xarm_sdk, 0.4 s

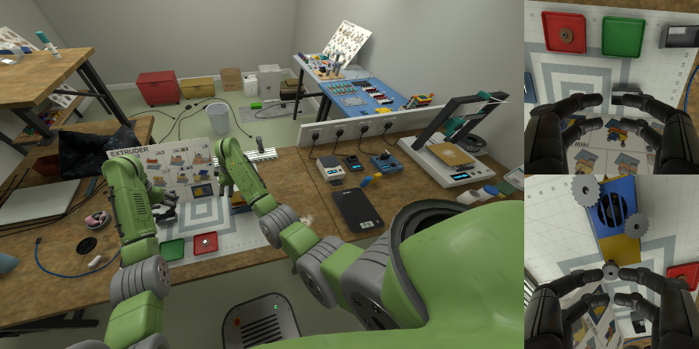R 590 -4 111, 4 15 -99, -96 28 0, 17, tips 18 -17 130, 18 16 131, -18 10 128, -18 -10 128. L 543 251 143, 0 -4 -100, 2 100 -4, 22, tips 18 19 131, 18 -19 131, -18 -19 131, -18 19 131. Base. Camera 107 -21 786, 60 -19 -78, -29 -96 0
right.set_servo_cartesian([589.7, -4.3, 111.1, 179.9, 9.2, -106.5])
right.set_gripper_position(117)
right.move_thumb(18.1, -17.3, 130.4)
right.move_index(18.4, 16.0, 130.6)
right.move_middle(-18.4, 10.0, 128.5)
right.move_ring(-18.4, -10.4, 128.4)
left.set_servo_cartesian([542.8, 251.0, 143.4, -177.9, 0.1, 178.9])
left.set_gripper_position(150)
left.move_thumb(18.5, 19.3, 131.0)
left.move_index(18.4, -18.9, 130.5)
left.move_middle(-18.4, -18.8, 130.6)
left.move_ring(-18.4, 18.7, 130.6)
base.move(0.0, 0.0, 0.0)

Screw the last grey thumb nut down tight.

right.set_servo_cartesian([602.1, -15.4, 109.2, 180.2, 9.5, -162.7])
right.set_gripper_position(17)
right.move_thumb(18.1, -12.4, 128.4)
right.move_index(18.4, 7.9, 127.6)
right.move_middle(-18.4, 8.3, 127.9)
right.move_ring(-18.4, -8.7, 127.9)
left.set_servo_cartesian([543.0, 251.1, 143.3, -178.0, 0.1, 178.9])
left.set_gripper_position(149)
left.move_index(18.4, -18.8, 130.5)
left.move_middle(-18.4, -18.9, 130.5)
base.move(0.1, 0.0, 0.0)
